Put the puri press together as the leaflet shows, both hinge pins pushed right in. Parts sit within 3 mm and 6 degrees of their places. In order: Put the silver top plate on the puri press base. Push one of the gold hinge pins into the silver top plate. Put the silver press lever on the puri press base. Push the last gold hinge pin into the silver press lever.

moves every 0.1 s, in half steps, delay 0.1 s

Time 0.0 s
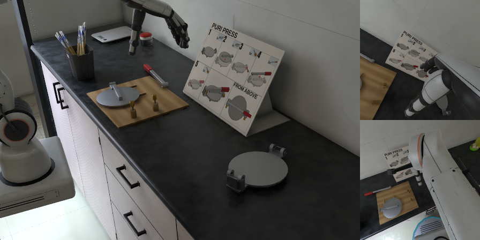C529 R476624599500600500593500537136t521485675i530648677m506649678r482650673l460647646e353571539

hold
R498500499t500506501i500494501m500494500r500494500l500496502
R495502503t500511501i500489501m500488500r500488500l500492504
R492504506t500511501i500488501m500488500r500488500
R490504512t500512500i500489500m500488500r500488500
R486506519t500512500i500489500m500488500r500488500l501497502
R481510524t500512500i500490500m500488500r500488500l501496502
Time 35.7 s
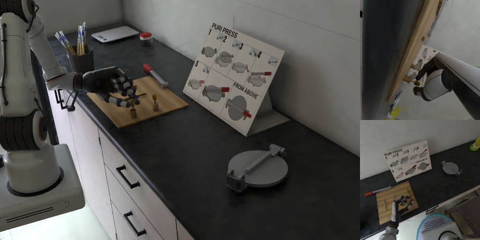C529 R446681615571520433568500573008t521545677i530587679m502561605r486557594l469555585e378579572

Ri501496500
hold
Ri500496500
Ri500495500
hold
Ri500495500r500500499
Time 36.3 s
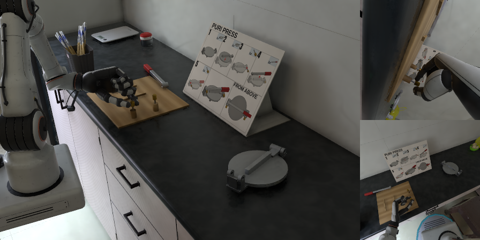C529 R446681615571520433568500573006t521545677i531582679m501562606r486557595l469555585e378579572

Ri500495499
Rt501507499i499495498m501500499
Rt502517495i499486494m503500496r500500496l501501497
Rt503527491i500478490m504499495l501501496
Rt503527491i499475489m503499495r500500496
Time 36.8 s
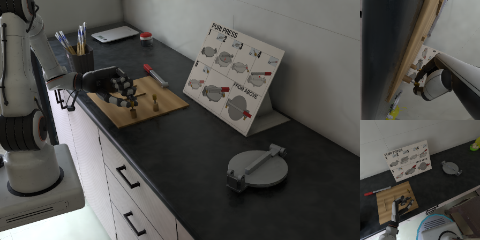C529 R446681616572520433568499573002t521548676i532579678m503562603r486558592l470556583e378579573

R499500496m503500495r500500496l501501496
Rt505523492i488479490m502500495r500500496
Rt506523492i488478490m502500496r500501496l501501497
Rt507523492i487477489m501500496r500501496l500501497
Ri487477489m501500496r500501496l500501497
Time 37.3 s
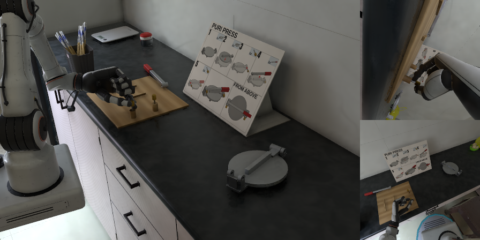C529 R446681615572521433568499573000t520551676i542575677m507561595r486558586l470558577e378579573

Rt508524492i487476489m501500496r500501496l500501497
Ri487476488m501501497r500501496l500501497
Rt509523491m501502497l500501497
Rt505523491i504478491r499502498
Rt503517495i503485495m500502498r499502498
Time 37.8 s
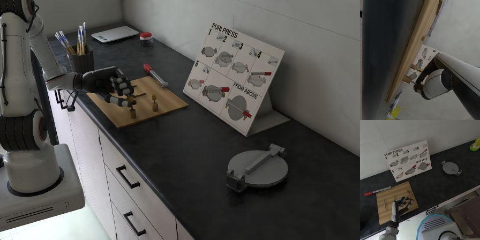C529 R446681615572520433568499573000t524552675i524573676m509563590r486559581l469559573e378579572

Rt502515495i503486495m500501499
Rt501515495i502485494r500501499
R501496498t500515495
R501492498
R501490498
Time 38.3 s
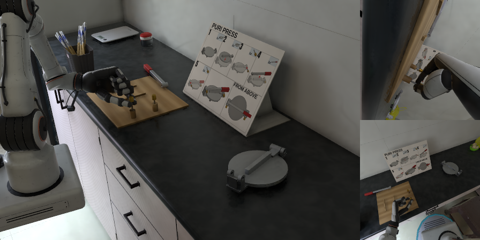C529 R446680615571520433568500573000t524553676i524574677m509564589r486561579l469559572e378578572

R499488498t499515495i502484493
R499486498
R501484496
R501482496t499516495
R501478498
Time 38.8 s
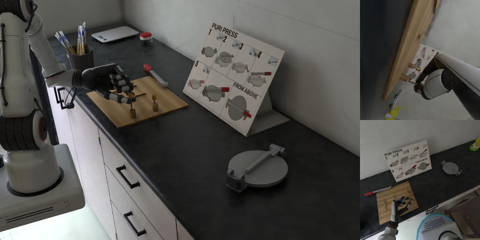C529 R446677615571521433568500573000t522552676i524573677m509564589r486561579l469559572e378577569

R500478500
R500480500t500517494i503484493
R501482498t499517494i503483493
R499484498t499518494i503482493
R499490498t500518493
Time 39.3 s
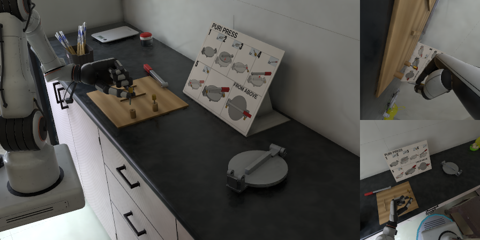C529 R446672615571521433568500573000t519552676i524573677m509564589r486561579l469559572e378575565

Rt501520493i504480492
Rt501521493i504479491
hold
Rt505521493
Rt510519494
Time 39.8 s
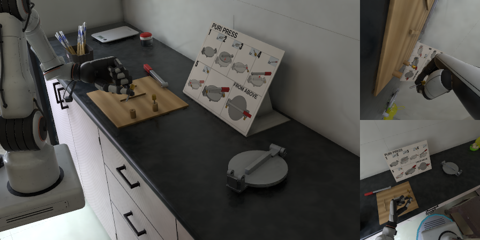C529 R446671615571521433568500573000t510557674i527569676m509564589r486561579l469559572e378575564

Rt514519494i501483492
Rt511512496i501490495
Rt511512496
Rt510491506i497514506m500498517r500496514l501496513
Rt511492506
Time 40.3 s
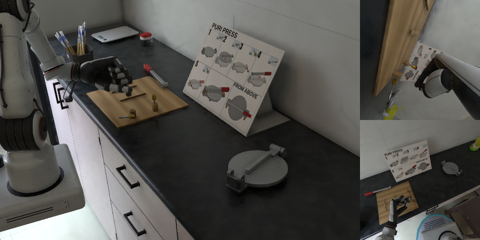C529 R446671615571520433568500573000t511565671i526560672m509564589r486561580l469559572e378575564

Rt511494505
Rt512498502i499505502m500500503l501500502
Rt513508498i501494498m500500496r500501497l501501497
Rt511499500i501502501r500500496l502501496
Rt510494502i500508503m500500495r500500496
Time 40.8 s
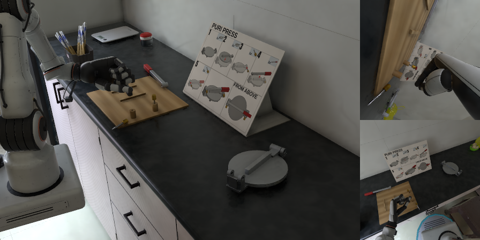C529 R446671615571520433568500573000t510566673i526562675m509562603r486557591l470556583e378575564

Ri500509503m500500495r500500496l500500496
Rt509495502r500500496
Rt508495502i500509504m500500496r500501497l500501497
Rt508494502i501509504m500500499r500502498l500501499
Rt507494502r500502500
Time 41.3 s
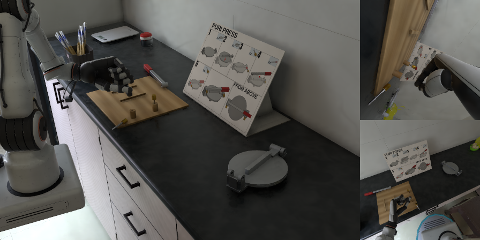C529 R446671615571520433568500573000t511564672i527563675m509562596r486558586l470557578e378575564

Ri501510504
Rt506494502
hold
Rt505494502i501508503
hold
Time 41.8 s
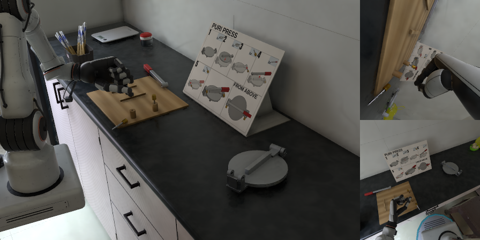C529 R446671615571520433568500573000t514559673i528571678m509562596r486559586l469557578e378575564

hold
Rt502509497i502491497m500500501
Rt503519493i502480491m500500499r499500499l501500499
Rt504523491i501476488m500501496r499501497l500501497
Rt503511496i497491496m500500496r500501496
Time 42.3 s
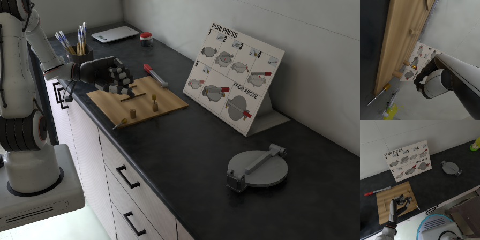C529 R446671615571520433568500573000t517568670i534561674m509562596r486559585l470557577e378575564

Rt503496502i498505503m500500496r500501496l500501497
Rt505489505i501510505m500501496r500501496l500501497
Rt503488504i499511504
Rm500500501r500500501l501500501
Ri501509503m500499504r500499503l501499503
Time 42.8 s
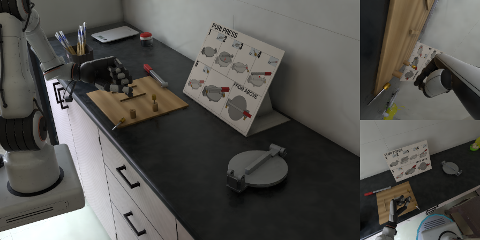C529 R446671615571520433568500573000t513567670i529564676m509563590r486560580l469559573e378575564

Rt503491503m500499505r500499504l501498504
Rt503491503m500500504r500499503
Rl501499502
Rt502501500i500497499m500500502r500500502l501500502
Rt504513496i501486495l501500501
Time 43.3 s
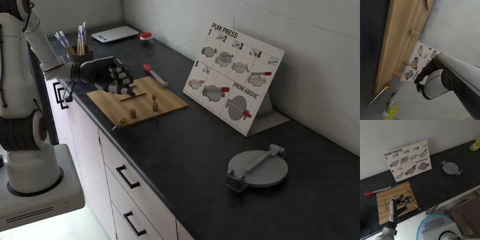C529 R446671615571520433568500573000t515558673i530573679m509563596r486559585l469557577e378575564

Rt505523492i501476489m500500498r500501499l500501499
Rt505520493i499479490m500500496r499501496l501501497
Rt505510497i502489496m500500496
Rt507502500i505498500m500500496r499501496l500501497
Rt506495502i504504502m500501496r500501496l500501497
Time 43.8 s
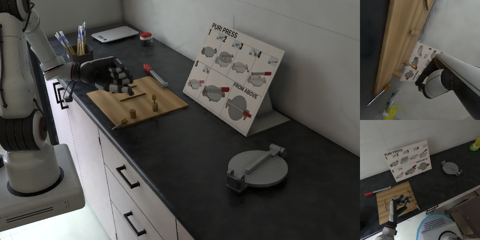C529 R446671615571520433568500573000t515563672i530568677m509563592r485560582l469558575e378575564

Rm500501498r500501498l500501498
Rm500500502r500500501l501499501
Rm500499505r500499504l501499503
Rt502499500m500499505r500499504l501499504
Rr500499503l500499503
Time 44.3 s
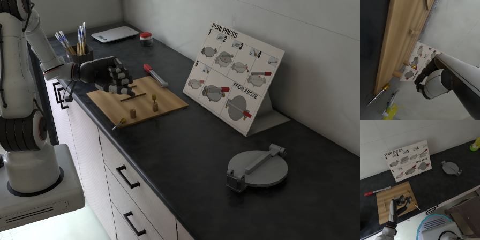C529 R446671615571520433568500573000t515558673i528571678m509562594r486559583l469558576e378575564

Rm500500502
Rr500499501
Rm500500501r500500501l501500501
Rt503506498i501495498m500500501r500500501
Rt504516495i503485494m500500499r500501500l501500500
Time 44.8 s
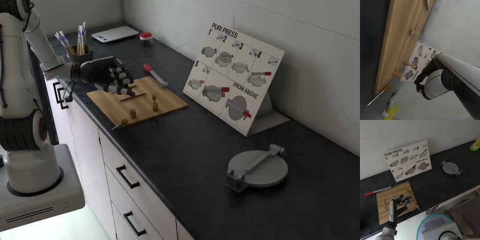C529 R446671615571520433568500573000t516558673i529570678m509562596r486559586l469557578e378575564

Rt503515495i502487495m500500496r500501496l501501497
Rt502507498i499499499
Rt502494502i496513504m500500496r500501496l501501497
Rm500501497r499501497l500501498
Rt503494502m500501501r499500500l500500501
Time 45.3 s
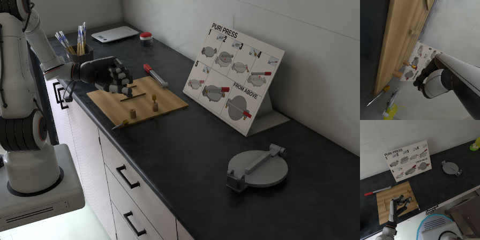C529 R446671615571520433568500573000t513562672i529563675m509562592r486560582l470558574e378575564

Ri501509503m500500503r500499502l500499502
Ri501510503m500499504r500499504l501499503
Rt504495501m500499503l501499502
Rt503495501i501510503m500500502r500500502
Rm500500502l501500501
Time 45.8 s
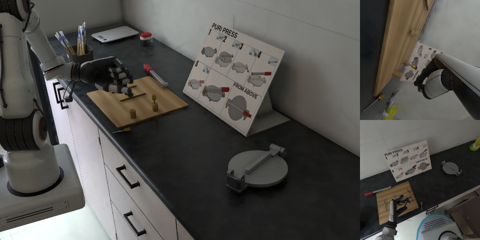C529 R446671615571520433568500573000t512561671i529565676m509562595r486559585l469557577e378575564

hold
hold
Ri501506502
Rt503510497i503496498r500499501
Rt503519493i504485493m500500498r500500499l500500499
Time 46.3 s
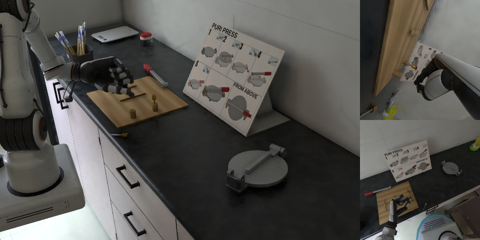C529 R446671615571520433568500573000t515558672i530568677m509562597r486559586l470557577e378575564

Rt503522492i500479490m500501496r500501497l500501497
Rt502510497i499497499m500500496r500501496
Rt503497502i501509504m500500496r500501496l500501497
Rt504489504i504514505m500501496r499501496l500501497
Rt502487504i500511503
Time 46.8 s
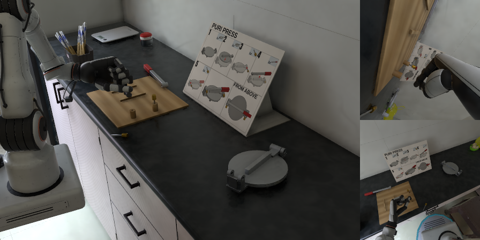C529 R446671615571520433568500573000t513568669i531562675m509563591r486560581l469559573e378575564

Ri500512504m500500501r500500501l501500501
Ri500507502m500499504r500499504l501499503
Ri500506502m500499505r500499504l501498504
Rt502505499i502499500m500499505r500499504l501499503
Rt502514495i503492497m500500501r500500501l501500501
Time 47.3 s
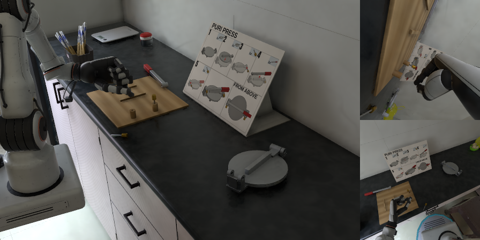C529 R446671615571520433568500573000t514557672i530567677m509563594r486559584l469558576e378575564

Rt502511497i502494498m500501496r500501497l500501497
Rt501504499i499500500m500500496l500501497
Rt501492503i497512504m500500496r500501496l500501497
Rm500501499
Rm500500502r500500501l501500501
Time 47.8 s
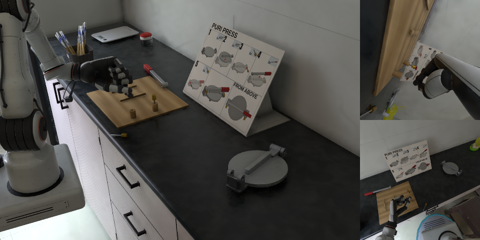C529 R446671615571520433568500573000t514563671i531568677m509563591r486560581l469559573e378575564

Rt501500500i500499499m500500504r500499504l501499503
Rt503512496i502487495m500499504l501499504
Rt505522492i501476489m500500501r500500501l501500501
Rt504520494i500486494m500501496r500501496l500501497
Rt505509498i502496499m500500496r500501496l500501497
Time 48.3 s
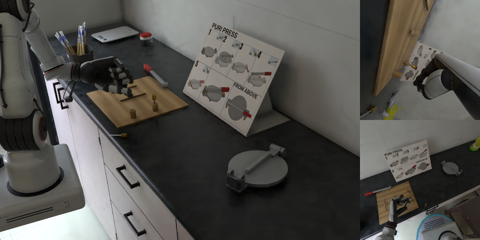C529 R446671615571520433568500573000t511563671i526563675m509563594r486559584l469558576e378575564

Rt506503499i504500500m500500498r500500498l500500499
Rt502487503i498512504m500499505r500498503l501499502
Rt500475504i497525506m500500508r500498509l501497507
Rt499472504i498531506m500501510r500498507l501497510
Ri500527505m500500509
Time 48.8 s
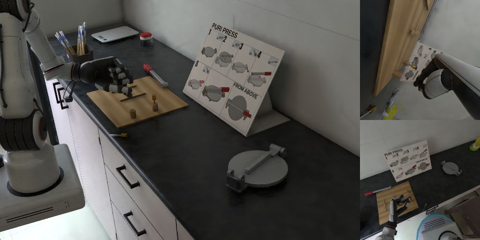C529 R446671615571520433568500573000t514554672i530571678m509562597r486558587l470556578e378575564

Rt503490502i498515501m500499507r500500503
Rt505497501i497507499r500500503l500500502
Rt505500502
Rt503501501i498501498r500500503
Ri498500499
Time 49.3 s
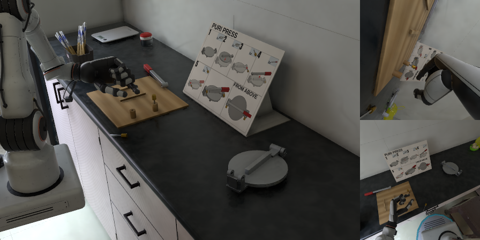C529 R446671615571520433568500573018t518539675i526593680m509562606r486557592l469555585e378575564

Ri497499499
Rt501501500
Ri498499500
Rt501501501i499500500
Rt501501501i499500500
R501498498
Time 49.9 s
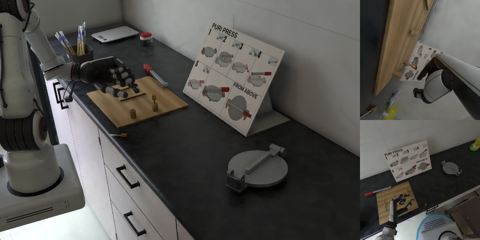C529 R446671615571520433568500573016t520540677i522593679m509562606r486557594l469555585e378575564

R504496495499502502500i499500500
R505494489497504503500t501500500
R505492483497508503500
R507488475494510505500
R509484467491512508500
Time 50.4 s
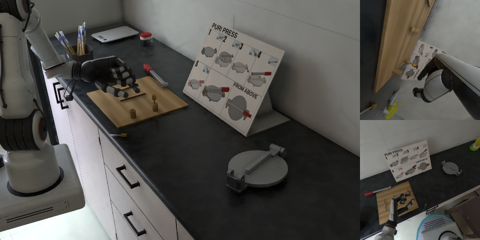C529 R447669612567520429572504569015t521541677i522593679m509562606r486557594l469555585e379574562

R512484460490516512500
R511482455489518516500
R509480448488520519500
R505478445488520521500
R504480443489520524500
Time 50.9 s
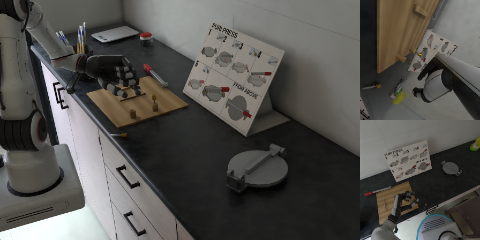C529 R449664598551521416580523555015t521541677i522593679m509562606r486557594l469555585e381572554

R501482444488520526500
R499484446490518526500
R496484449492518529500
R491486452495516532500
R490488455497514532500
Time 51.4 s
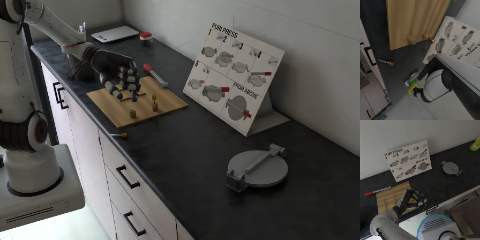C529 R447661584531524408579547539015t521541677i522593679m509562606r486557594l469555585e381570544

R487488459499512533500
R486488463501510534500
R483490464505508535500
R482492468507508535500
R483494472510508536500
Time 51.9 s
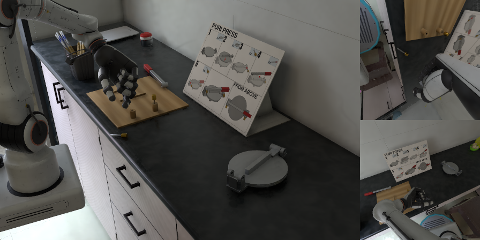C529 R442659574513532406563571533015t521541677i522593679m509562606r486557594l469555585e379569534

R481496478513506535500
R482496482515504534500
R482496489520504533500
R483498493522504531500
R484500497525502530500
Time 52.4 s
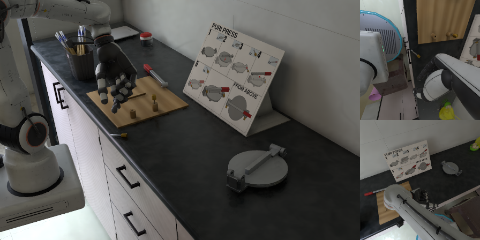C529 R435659570495549413536582544015t521541677i522593679m509562606r486557594l469555585e375569528

R488502505528502527500
R491502510531502523500
R494504513534502520500
R499508516534500518500
R503510518535498514500
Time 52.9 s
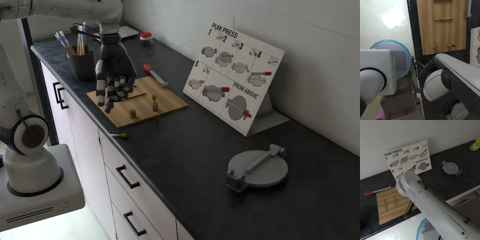C529 R432661573483568429519574565015t521541677i522593679m509562606r486557594l469555585e370570525

R508510521537498511500
R514510523538498507500
R518512524539500503500
R522512523538500498500
R529512523537502494500
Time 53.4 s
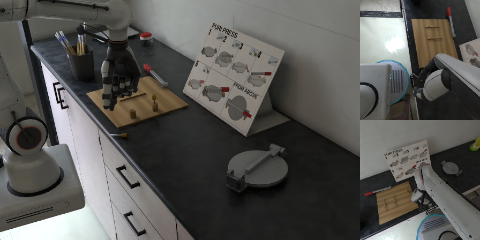C529 R435665582478587455512548587015t521541677i522593679m509562606r486557594l469555585e366570525

R536512521534504491500
R543512517533506487500
R546512513532508484500
R547512509528510483500
R545512503521510483500
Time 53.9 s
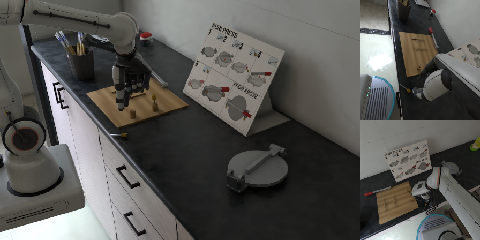C529 R447669589487598485520518596015t521541677i522593679m509562606r486557594l469555585e363571527

R543510496517510484500
R535508493515510485500
R529508494510508488500
R518508495505506491500
R512504495504504495500
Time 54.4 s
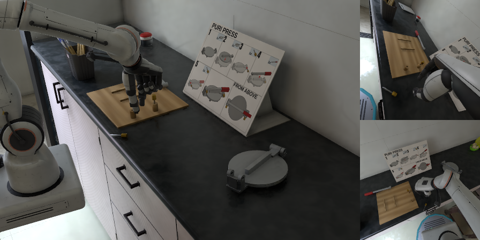C529 R458671589498600499529502596015t521541677i522593679m509562606r486557594l469555585e362571528

R506502495503502497500
hold
R500500500
hold
hold
